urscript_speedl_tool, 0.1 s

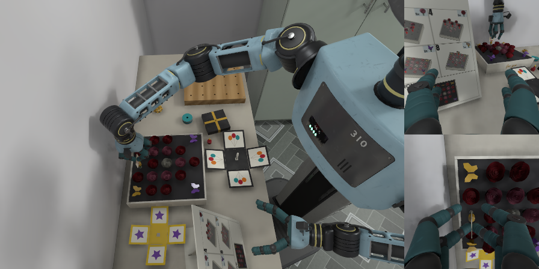R -228 763 395, 0 100 7, 100 -1 5, 33, tips 18 -24 131, 19 25 131, -19 7 126, -19 -7 126. L 161 757 153, -95 26 19, 20 0 98, 112, tips 19 66 131, 19 -66 131, -19 -66 131, -19 66 131. Base. Camera 1642, 0 85 53, 100 1 0

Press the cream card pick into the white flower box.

speedl(in_tool([-0.003, -0.001, 0.012, 0.00, 0.00, 0.00]), a=5) # right
rq_move(179) # right
set_thumb([0.000, 0.000, 0.000]) # right
set_index([0.000, 0.000, 0.000]) # right
set_middle([0.000, 0.000, 0.000]) # right
set_ring([0.000, 0.000, 0.000]) # right
speedl(in_tool([0.000, 0.000, 0.000, 0.00, 0.00, 0.00]), a=5) # left
rq_move(0) # left
set_thumb([0.000, 0.000, 0.000]) # left
set_index([0.000, 0.000, 0.000]) # left
set_middle([0.000, 0.000, 0.000]) # left
set_ring([0.000, 0.000, 0.000]) # left
set_base([0.000, 0.000, 0.00])
